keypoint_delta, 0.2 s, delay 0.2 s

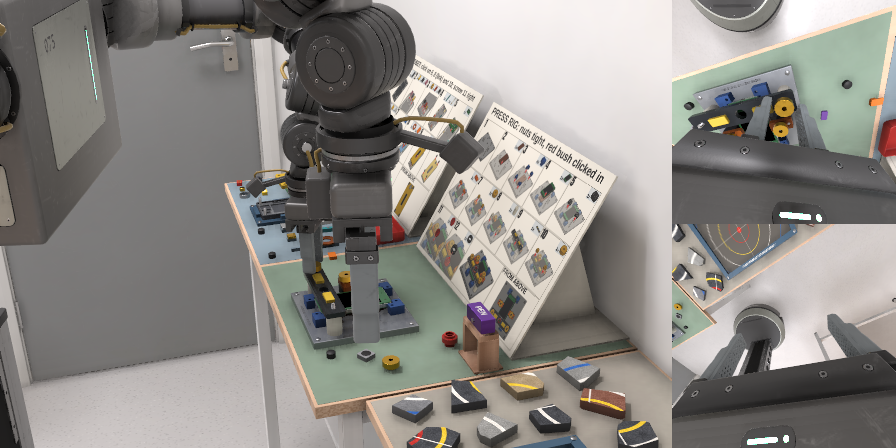R 8 358 693, 0 100 0, -2 0 -100, 110. L -68 623 1333, 1 100 0, 25 0 97, 33. Base. Camera 699, -2 39 92, 100 5 0

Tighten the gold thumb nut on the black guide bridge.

R500500500500500500500500500 L501499500488501468509500531 B500500500
